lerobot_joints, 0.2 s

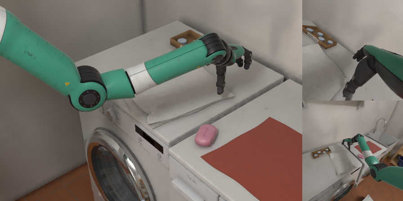R joints 20 33 71 29 -62 -36, 831 -158 84, 22 6 -97, 95 20 23, 119, tips 21 -12 152, 30 128 154, 6 128 155. Camera -152 -1028 962, 48 64 -60, 79 -62 -4
{"j1.pos": 20.5, "j2.pos": 32.8, "j3.pos": 70.6, "j4.pos": 28.7, "j5.pos": -61.8, "j6.pos": -36.4, "grip.pos": 100, "thumb_x.pos": 21.1, "thumb_y.pos": -12.1, "thumb_z.pos": 152.4, "index_x.pos": 29.9, "index_y.pos": 127.6, "index_z.pos": 154.0, "middle_x.pos": 5.5, "middle_y.pos": 128.1, "middle_z.pos": 154.7}

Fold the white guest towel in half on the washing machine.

{"j1.pos": 17.6, "j2.pos": 35.6, "j3.pos": 64.5, "j4.pos": 21.7, "j5.pos": -54.0, "j6.pos": -28.3, "grip.pos": 100, "thumb_x.pos": 21.1, "thumb_y.pos": -13.8, "thumb_z.pos": 152.3, "index_x.pos": 29.6, "index_y.pos": 129.0, "index_z.pos": 153.4, "middle_x.pos": 5.5, "middle_y.pos": 130.1, "middle_z.pos": 154.7}
